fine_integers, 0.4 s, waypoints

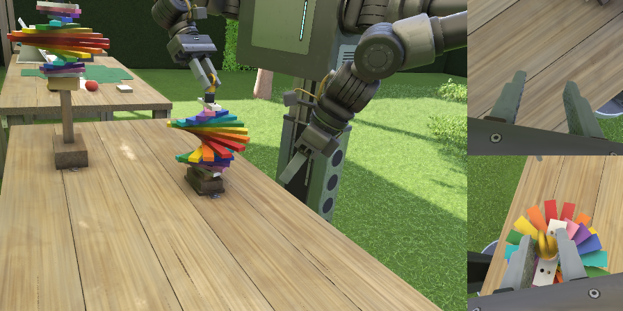R 399 39 268, -12 66 -74, 98 18 0, 25. L 383 293 133, 19 -38 -91, -89 -45 0, 42. Base. Camera 952 721 427, -64 -68 -36, -74 66 9
39918,3931,26820,-16049,-19274,-6195,2513,38324,29345,13299,24409,-14973,5422,4237,0,0,0

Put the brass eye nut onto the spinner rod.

39926,3948,26708,-19820,-16372,-7602,3813,38339,29376,13278,24408,-14973,5417,4237,0,0,-3
